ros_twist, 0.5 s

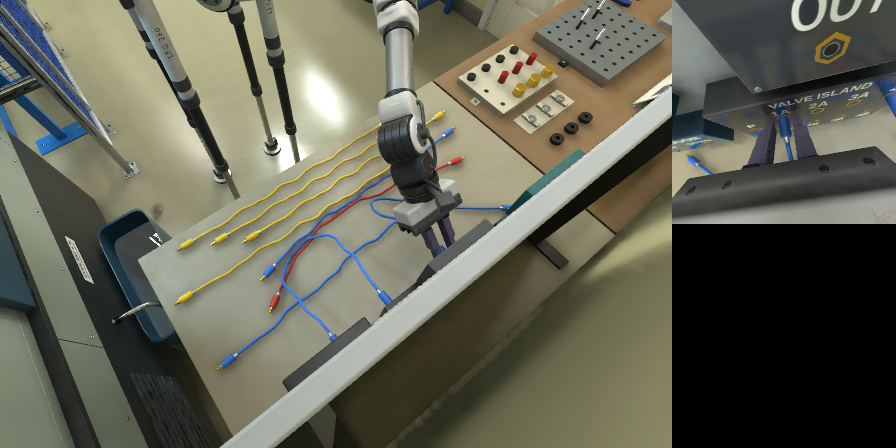R 981 43 146, 71 2 -71, 3 -100 0, 24. Base. Camera 1066 -259 769, -35 24 -90, 58 82 -1

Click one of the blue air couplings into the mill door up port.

twist: {linear: {x: -0.077, y: 0.094, z: 0.048}, angular: {x: -0.05, y: 0.00, z: 0.22}}
gripper: {position: 0.033}
cmd_vel: {linear: {x: 0.000, y: 0.000}, angular: {z: 0.000}}
